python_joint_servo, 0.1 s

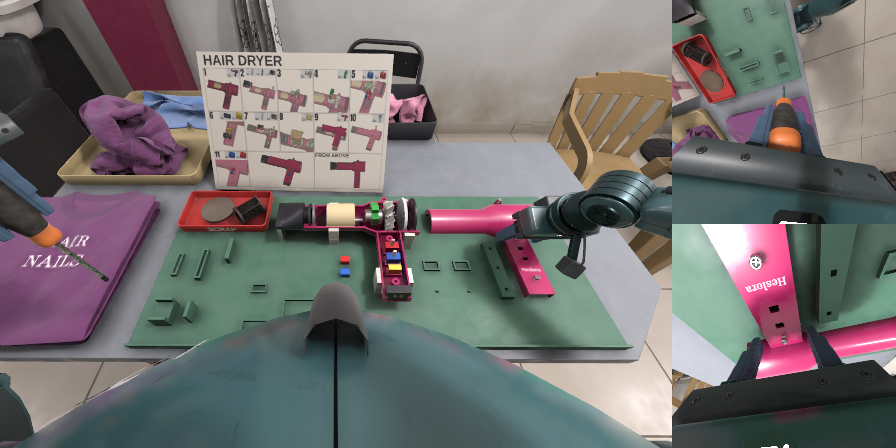R joints 69 78 -92 113 61 -54 44, 444 -375 39, 37 0 -93, 1 100 0, 61. L joints 109 84 -81 130 110 -110 110, 295 331 284, 1 0 -100, -86 50 -1, 29. Torso joints 408. Base. Head 0 52. Camera 105 0 509, 62 0 -78, 0 -100 0
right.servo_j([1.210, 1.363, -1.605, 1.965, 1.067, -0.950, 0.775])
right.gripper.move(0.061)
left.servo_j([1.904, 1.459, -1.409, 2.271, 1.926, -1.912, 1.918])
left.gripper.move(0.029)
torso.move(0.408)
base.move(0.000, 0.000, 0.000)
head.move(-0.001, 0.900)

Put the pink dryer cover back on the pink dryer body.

right.servo_j([1.188, 1.351, -1.614, 1.948, 1.043, -0.924, 0.788])
left.gripper.move(0.000)
